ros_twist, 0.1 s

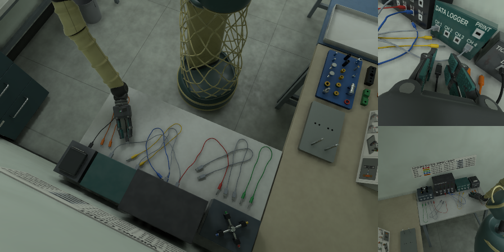R 561 -743 42, 92 -18 -34, -20 -98 0, 29. Base. Camera 983 -580 1175, -30 13 -95, 34 94 2

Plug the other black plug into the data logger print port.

twist: {linear: {x: 0.005, y: 0.001, z: -0.029}, angular: {x: 0.00, y: 0.00, z: 0.00}}
gripper: {position: 0.029}
cmd_vel: {linear: {x: 0.000, y: 0.000}, angular: {z: 0.00}}
